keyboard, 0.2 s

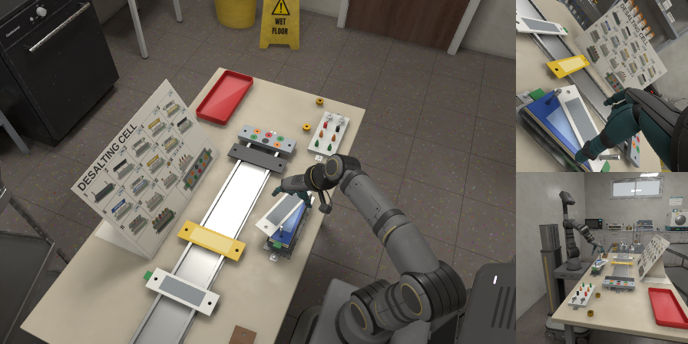R 86 906 579, 1 100 6, -93 -1 36, 61, tips 13 -11 103, 13 89 104, 5 36 64. Base. Camera 1033, 0 80 60, 100 0 0

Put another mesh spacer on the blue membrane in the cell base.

> a4 f4 w5 e3 x10 thumb 0 8 1 index 0 -10 -2
